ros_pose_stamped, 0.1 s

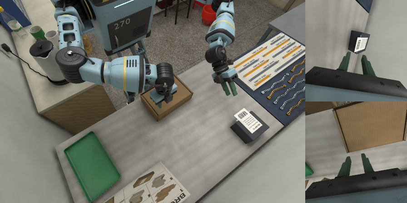R 551 -105 162, 3 0 -100, -2 100 0, 32. L 691 213 144, 80 0 -60, 60 -1 80, 34. Base. Camera 810 -320 816, -40 24 -88, 56 83 -3
right_pose: {position: {x: 0.5509, y: -0.1049, z: 0.1621}, orientation: {x: -0.011, y: 1.000, z: 0.002, w: 0.014}}
right_gripper: {position: 0.0320}
left_pose: {position: {x: 0.6908, y: 0.2132, z: 0.1438}, orientation: {x: 0.636, y: 0.628, z: 0.319, w: 0.316}}
left_gripper: {position: 0.0337}
base: {forward: 0.0000, left: 0.0000, turn_left: 0.000}

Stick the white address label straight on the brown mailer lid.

right_pose: {position: {x: 0.5505, y: -0.1051, z: 0.1619}, orientation: {x: -0.011, y: 1.000, z: 0.001, w: 0.013}}
left_pose: {position: {x: 0.6980, y: 0.2137, z: 0.1438}, orientation: {x: 0.634, y: 0.629, z: 0.318, w: 0.320}}
left_gripper: {position: 0.0366}
